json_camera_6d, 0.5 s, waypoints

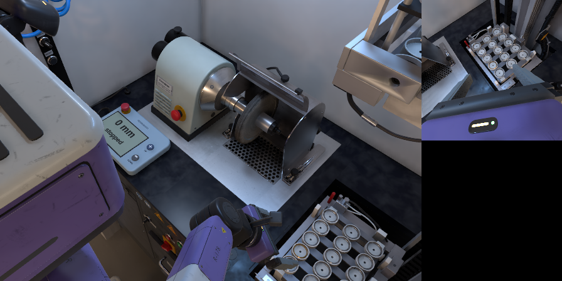R 167 239 821, 60 33 73, 31 74 -59, 110. Camera 982, 1 -63 -78
{"arm": {"position": [0.167, 0.239, 0.821], "rotation": [0.735, -0.585, -0.343, 0.313, 0.741, -0.594], "gripper": 0.110}}

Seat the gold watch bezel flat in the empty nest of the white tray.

{"done": true}
